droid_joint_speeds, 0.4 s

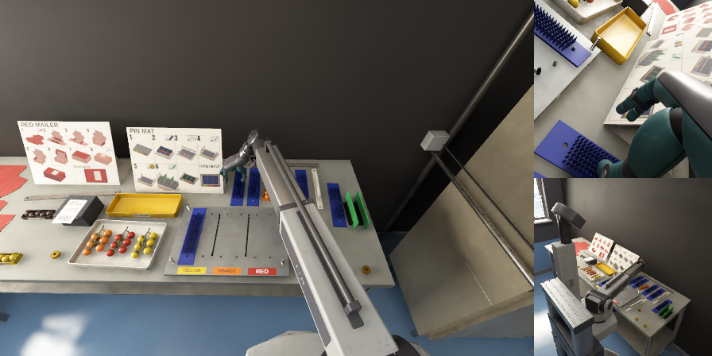R joints -18 87 249 37 -78 -78, 724 334 110, -1 1 -100, -2 100 1, 58, tips 15 11 122, 24 84 123, 6 84 122, -8 32 78, -19 32 71. Torso joints 701. Base. Head 1 46. Camera 35 174 832, 70 2 -72, 3 -100 0

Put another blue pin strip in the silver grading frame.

[0.11, 0.00, 0.078, 0.01, -0.07, -0.09, 0.37, 0.000, 0.000, 0.000, 0.000, 0.000, 0.000, 0.000, 0.000, 0.000, 0.000, 0.000, 0.000, 0.000, 0.000, 0.000, 0.000, 0.000, 0.000, 0.000, 0.00, 0.00]
